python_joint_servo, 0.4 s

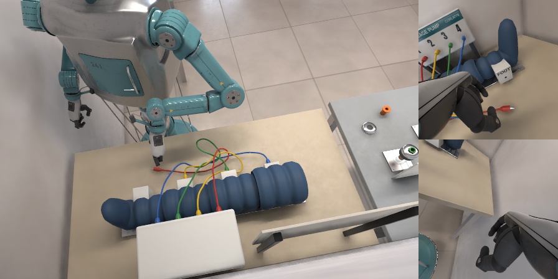R joints -42 21 -12 139 -10 -68 36, 184 -232 871, -17 3 -99, 97 -17 -17, 16, tips 17 25 106, 17 69 108, 7 44 74. L joints 9 44 -53 135 -2 -87 98, 314 167 924, 3 -28 -96, -88 -47 11, 16, tips 17 -25 106, 17 -69 108, 7 -44 74. Torso joints 429. Base. Camera 665 547 1928, -41 -16 -90, -22 97 -7
right.servo_j([-0.739, 0.363, -0.208, 2.419, -0.175, -1.180, 0.635])
right.gripper.move(0.016)
right.move_thumb(0.017, 0.025, 0.106)
right.move_index(0.017, 0.069, 0.108)
right.move_middle(0.007, 0.044, 0.074)
left.servo_j([0.156, 0.767, -0.931, 2.352, -0.028, -1.523, 1.708])
left.gripper.move(0.016)
left.move_thumb(0.017, -0.025, 0.106)
left.move_index(0.017, -0.069, 0.108)
left.move_middle(0.007, -0.044, 0.074)
torso.move(0.429)
base.move(0.000, 0.000, 0.000)

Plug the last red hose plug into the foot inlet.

right.move_thumb(0.016, 0.025, 0.106)
left.servo_j([0.188, 0.752, -1.034, 2.199, -0.090, -1.293, 1.556])
